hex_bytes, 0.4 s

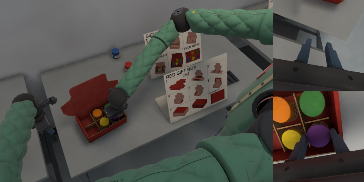R -83 1003 597, -12 98 17, 82 0 58, 52. L -354 859 439, 11 99 8, 57 0 -82, 32. Base. Camera 1076, 3 80 61, 100 -4 0

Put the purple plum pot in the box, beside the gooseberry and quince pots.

7FD80B83A8008008009DC800800800800800800B49800800800
